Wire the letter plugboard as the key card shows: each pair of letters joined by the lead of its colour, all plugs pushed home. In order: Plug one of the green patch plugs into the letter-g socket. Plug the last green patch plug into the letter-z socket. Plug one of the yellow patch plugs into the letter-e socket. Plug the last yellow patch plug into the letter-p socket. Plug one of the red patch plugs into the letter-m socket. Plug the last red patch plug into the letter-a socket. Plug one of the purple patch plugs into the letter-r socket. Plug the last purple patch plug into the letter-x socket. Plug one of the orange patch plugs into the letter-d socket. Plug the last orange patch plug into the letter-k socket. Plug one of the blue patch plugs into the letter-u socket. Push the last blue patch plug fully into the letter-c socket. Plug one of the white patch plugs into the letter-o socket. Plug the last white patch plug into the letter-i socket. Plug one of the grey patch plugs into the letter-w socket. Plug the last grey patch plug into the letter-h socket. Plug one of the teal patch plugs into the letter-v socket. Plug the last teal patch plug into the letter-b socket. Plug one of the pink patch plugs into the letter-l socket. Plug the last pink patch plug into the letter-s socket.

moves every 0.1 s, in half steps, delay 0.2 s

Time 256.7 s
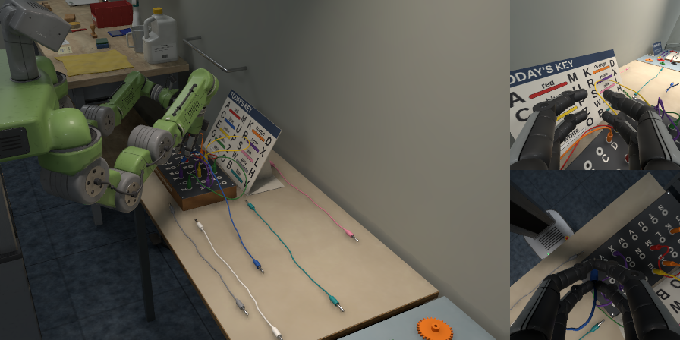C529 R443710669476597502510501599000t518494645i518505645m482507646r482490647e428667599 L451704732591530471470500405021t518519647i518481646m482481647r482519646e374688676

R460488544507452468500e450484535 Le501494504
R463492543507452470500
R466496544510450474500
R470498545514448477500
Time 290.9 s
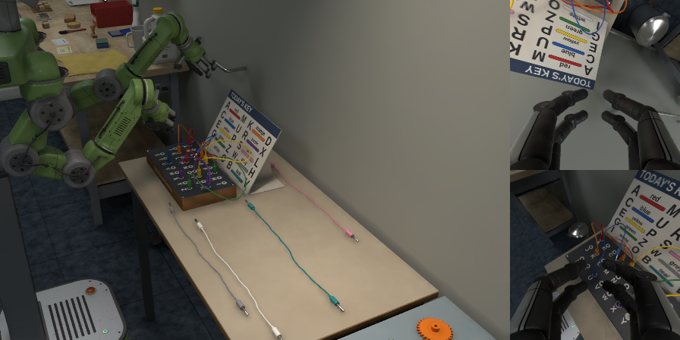C529 R425701698512572568598500482021t518481646i518519646m482519646r482481646e367709631 L459680757537580546422500563021t518519646i518482646m482482647r482518646e375677721

L499594444466472519500
L494588441459476522500
L489584440452478521500e523474512
L486574444450482520500e524488522
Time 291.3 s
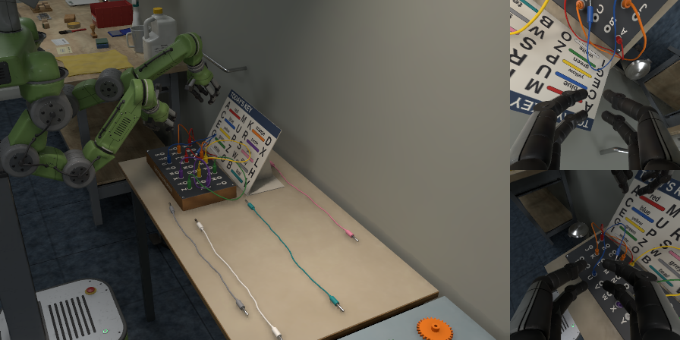C529 R425701698512572568598500482021t518481646i518519646m482519646r482481646e367709631 L459702744515594532410500544021t518519646i518482647m482482647r482518646e378672719

L486568448447486519500e524500528
L485564454445486519500e523506533
L485558461445486518500e518510538
L488548470451486511500e512514536
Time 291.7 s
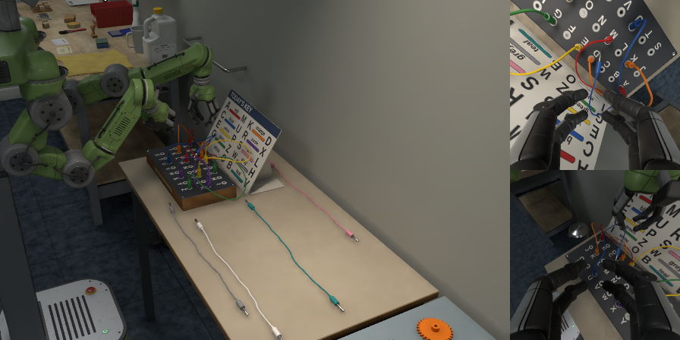C529 R425701698512572568598500482021t518481646i518519646m482519646r482481646e367709630 L456718732498600496405499532021t518519646i518482647m482482647r482518646e383672724

L491538480459486509500e508516533
Re503500501 L494524489470488505500e507518527
Re503496501 L497516497480490502500e502518520
hold
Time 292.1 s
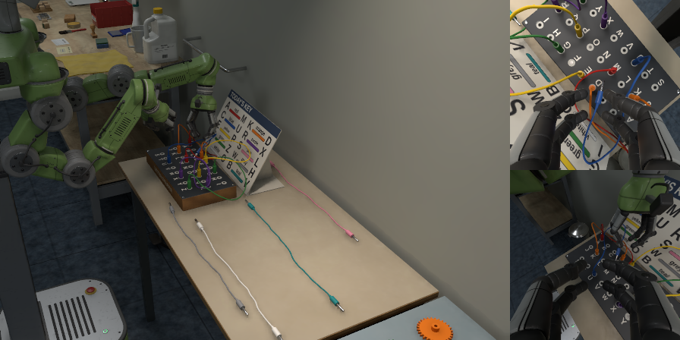C529 R425701698512572568598500482021t518481646i518519646m482519646r482481646e367709631 L455727726492593465402499521021t518519646i518482647m482482647r482518646e385675730

hold
hold
hold
Li500494500
Li500494501
